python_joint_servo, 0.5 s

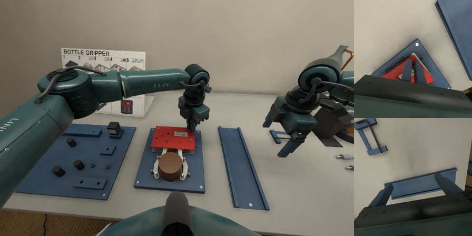R joints 94 69 -90 115 -87 93 -39, 400 -310 937, 0 0 -100, -100 9 0, 110. L joints 91 2 -95 70 -87 85 -166, 488 -55 891, 0 0 -100, -81 -58 0, 8. Torso joints 345. Base. Head 0 42. Camera 113 0 1279, 74 0 -67, 0 -100 0
right.servo_j([1.635, 1.208, -1.562, 2.009, -1.519, 1.624, -0.676])
right.gripper.move(0.110)
left.servo_j([1.587, 0.027, -1.664, 1.228, -1.525, 1.483, -2.893])
left.gripper.move(0.008)
torso.move(0.345)
base.move(0.000, 0.000, 0.000)
head.move(0.001, 0.733)

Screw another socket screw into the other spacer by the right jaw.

left.gripper.move(0.023)
head.move(-0.002, 0.733)
